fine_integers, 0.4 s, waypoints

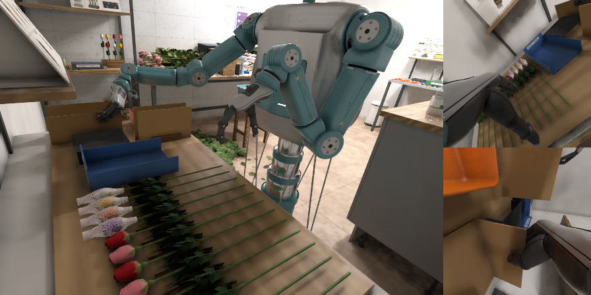R 659 -349 894, 77 0 -64, 0 100 0, 4, tips 15 35 124, 21 55 126, 4 53 126. L 388 132 973, 0 0 -100, -100 0 0, 96, tips 15 12 123, 21 -106 124, 4 -106 125. Base. Camera 767 604 1219, -51 -74 -43, -84 54 7
65865,-34899,89419,20,22704,9,422,1548,3494,12426,2104,5486,12575,423,5346,12559,38787,13240,97317,-22214,22215,0,9600,1515,1198,12310,2122,-10567,12424,411,-10620,12529,0,0,0

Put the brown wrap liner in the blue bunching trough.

65782,-34958,89924,178,22711,-69,0,1699,5315,11762,2013,4108,12070,416,4688,12245,38858,13307,97217,-22019,22408,-1,9600,1515,998,12310,2122,-10567,12424,411,-10520,12530,9,64,2
